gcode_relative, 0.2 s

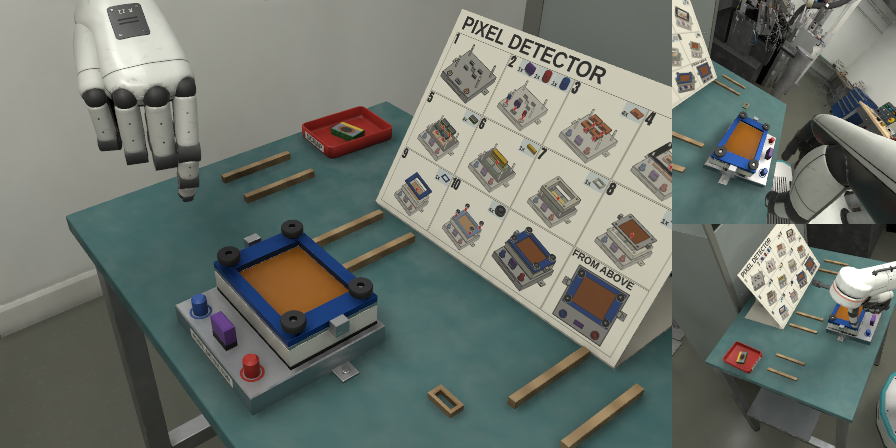R 473 62 196, 0 -1 -100, -43 -90 0, 38, tips 22 25 177, 22 108 178, 9 62 106, -14 57 94, -30 55 85. Base. Camera 68 -517 611, 61 52 -59, 64 -77 -2

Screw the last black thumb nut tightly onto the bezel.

G91 G1 X-6.8 Y25.9 Z14.6 A0.2 B0.2 C7.2 S42.8
M100 (thumb) -0.3 -4.1 0.0
M100 (index) 0.0 4.5 0.0
